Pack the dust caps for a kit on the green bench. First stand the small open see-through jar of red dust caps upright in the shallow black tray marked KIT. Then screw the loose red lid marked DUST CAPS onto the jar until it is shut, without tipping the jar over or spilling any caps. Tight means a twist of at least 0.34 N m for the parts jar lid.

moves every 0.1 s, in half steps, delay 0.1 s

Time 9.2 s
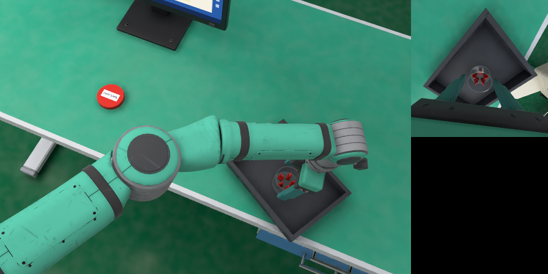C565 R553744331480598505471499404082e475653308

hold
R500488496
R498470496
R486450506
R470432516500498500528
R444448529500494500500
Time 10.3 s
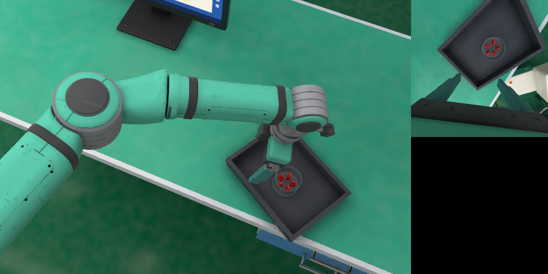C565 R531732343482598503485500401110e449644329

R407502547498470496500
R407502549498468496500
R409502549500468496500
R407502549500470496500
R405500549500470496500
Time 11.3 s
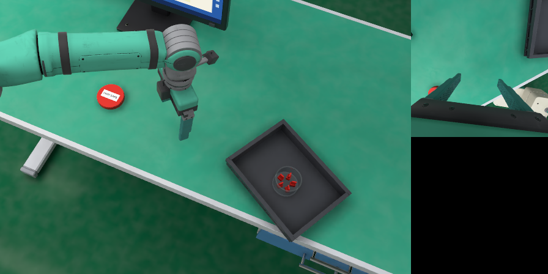C565 R477733373493600496545499411110e390644343

R405504549502470496500e420510491
R403504549502470496500
R403502549502470498500
R405500549504470498500
R415500543504470498500
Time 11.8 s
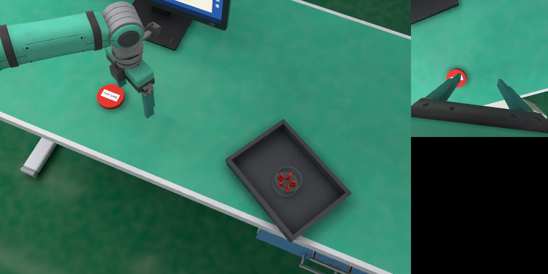C565 R454734385498600496567499426110e373645340

R428502537504470498500
R448502529504474498500
R462500522504480498500
R480500512502488500500
R492500504500496500500
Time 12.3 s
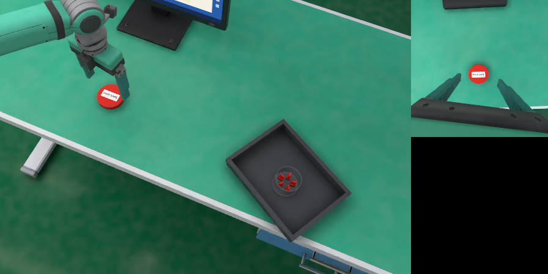C565 R436734395501600500584499445110e361646337

hold
hold
hold
hold
R502520500
R504544500
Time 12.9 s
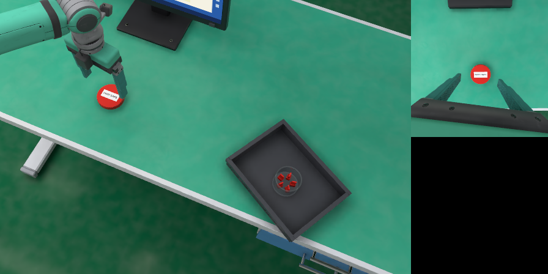C565 R435735396501600500585499447110e361647337

R504558498
R502558498
R500546500
R500530500
R502514498
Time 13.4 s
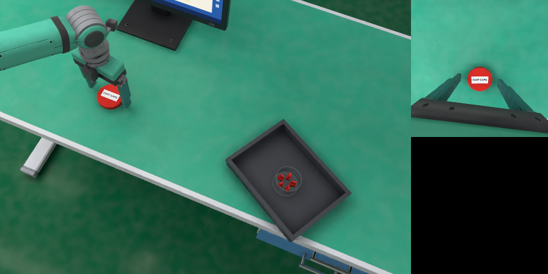C565 R436749395501600499585499447110e363654336

R502506498
hold
hold
R500498502500500500460
R500498502500500500460
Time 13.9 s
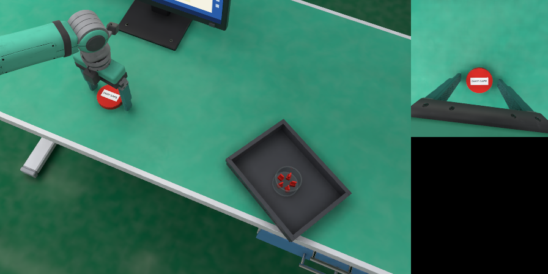C565 R436750395501600500585499447110e363654336

R500500500500500500460
hold
hold
hold
R500500500500500500460
R500500500500500500490
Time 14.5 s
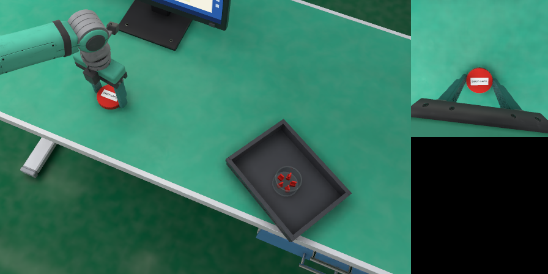C565 R436750395501600500585499447077e363654336

R500498500500500500490
R500486500500500500490
R502470500
R504454498
R504442494
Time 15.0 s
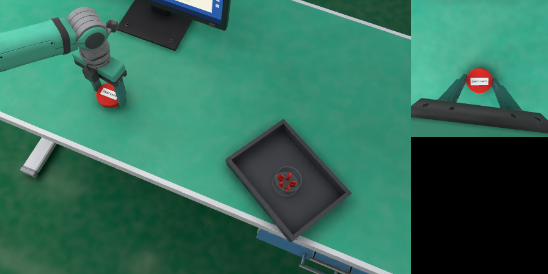C565 R436747395501600500585499447077e362652336

R506446494
R510458494
R508476496
hold
R500500500
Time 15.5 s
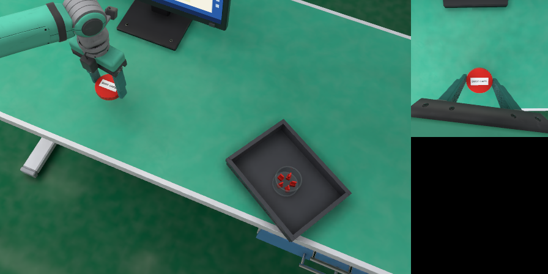C565 R438735394501600500585499447077e362645337

hold
R502500498
R518496492502494498500
R538490482504488498500
R560486469506482498500
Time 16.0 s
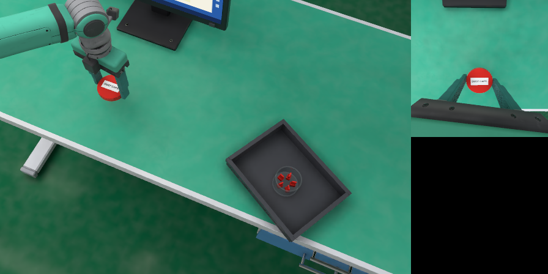C565 R443734392502600501587499451077e363645337

R576484461506476498500
R587486455506474496500e538500510
R589490451506476496500e542504511
R589494449506476498500
R589494451506474498500
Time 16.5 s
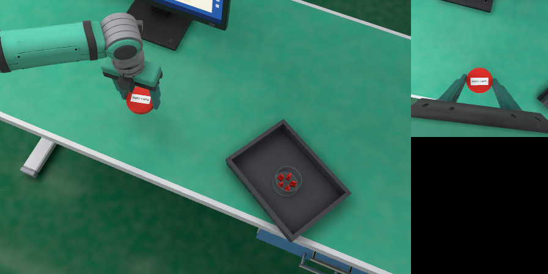C565 R463731381503600507595499470077e370644340

R589498453508474498500
R591500453508474498500
R591500453508474498500
R589498453508474498500
R589498453508474498500
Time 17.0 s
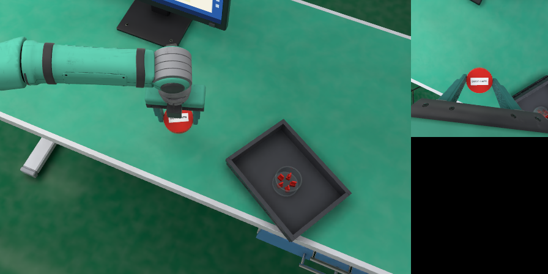C565 R490730366501599516600499498077e394644343

R591496455508476500500
R593496455506476500500
R593498455508474500500
R591498453508474502500
R589498449508474502500
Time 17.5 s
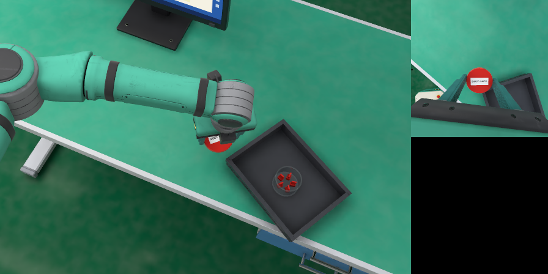C565 R516730353495597522597499522077e423645339

R587500449508474502500
R587500451508476502500
R587502449508476502500
R587506447508474502500
R585508451508474502500
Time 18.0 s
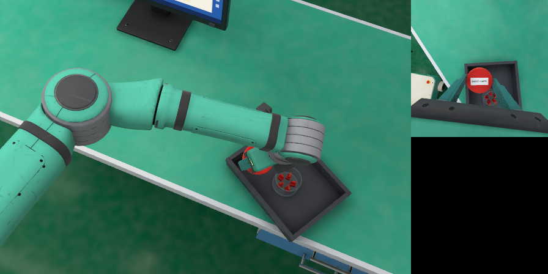C565 R537730340488596527590499544077e447646330

R579508457506476502500
R568508463506480502500
R556508471506486502500
R540508481
R526506488
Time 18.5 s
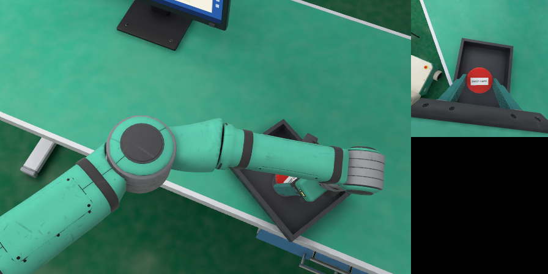C565 R557733329479594528580499560077e475649308

R512502494500500498500
hold
R500500500
hold
R498502502
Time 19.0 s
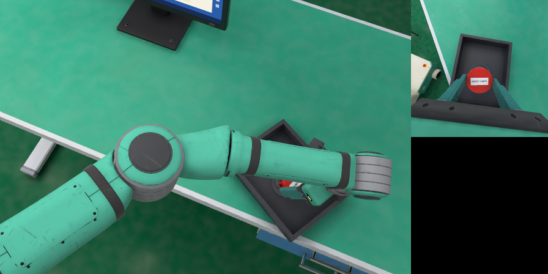C565 R558733328480594528580499560077e477649307

R492514508
R488526514
R486520516
R486508516
R490502514498500500500
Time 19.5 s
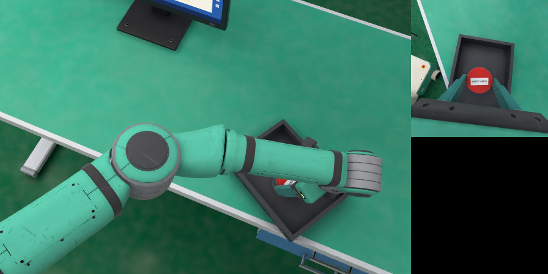C565 R556737331480594528580499560077e475651308

R492502512496500498500
R494504510490500492500
R494504510486500488500
R494504508484500488500
R496504504482500486500
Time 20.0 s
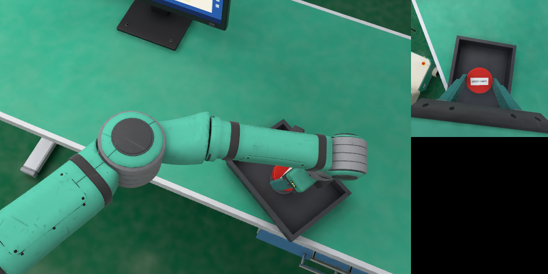C565 R554738334487597519580499560077e467653315

R494506504482500486500
R494506506482500486500
R496504504482500488500
R498504504484500488500
R500506502490500492500
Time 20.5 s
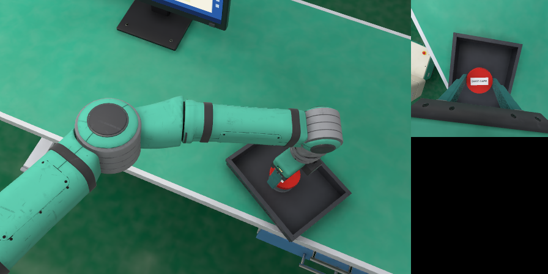C565 R553740335500600503580499560077e457656322

R500508502
hold
R500508498
hold
R500508498
R500500500
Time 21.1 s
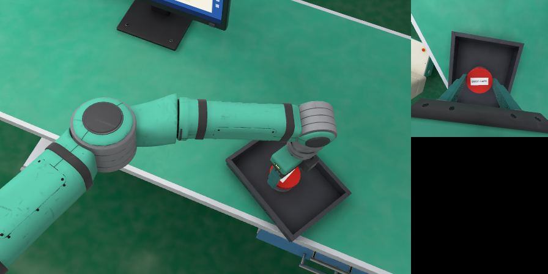C565 R553740335501600501580499560077e457657323

hold
hold
hold
R500500498500500500514
R500500500500500500511
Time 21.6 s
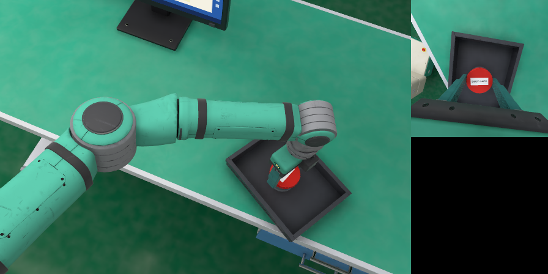C565 R553740335501600501580499560091e456657323

R500498500
R500486500
R498472500
R500474500
R502488500500500500462
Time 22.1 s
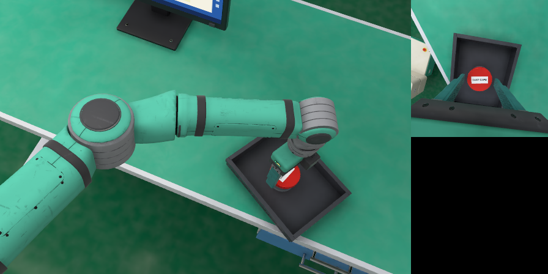C565 R553736336501600501580499560088e456655323

R502500500
R500504500
R500508500
R500510500
R500512500
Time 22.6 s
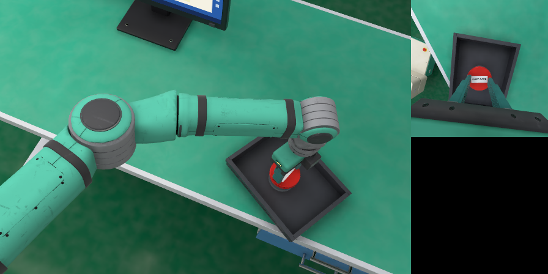C565 R553737335501600501580499560050e456655323

R500514500
R500520500
R498528500
R498530500
hold
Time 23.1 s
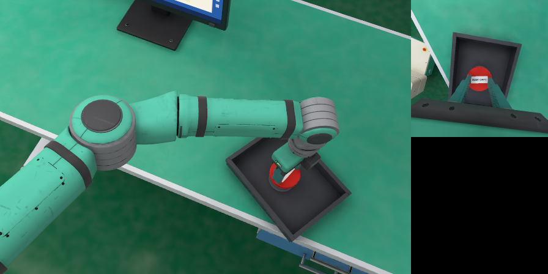C565 R553737336501600501580499560050e457655323

hold
hold
R498534500500516502500
R498540500500536502500
R498544502502554500500
